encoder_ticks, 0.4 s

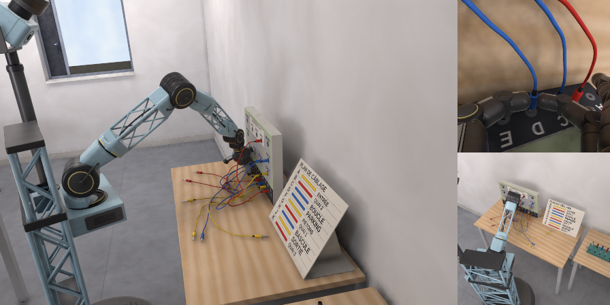R joints 13 52 27 91 -27 16 -48, 909 133 41, 42 23 -88, 23 91 35, 8, tips 0 -17 158, 30 95 176, 0 14 161, -30 94 176. Torso joints 471. Base. Camera -82 -1439 888, 45 81 -37, 86 -51 -7
2190,2641,2350,3080,1744,2229,1503,8,0,-17,158,30,95,176,0,14,161,-30,94,176,471,0,0,2048

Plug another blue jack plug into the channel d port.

2135,2617,2287,3107,1720,2199,1526,0,0,-7,153,30,115,164,0,-1,152,-30,115,164,471,0,0,2048
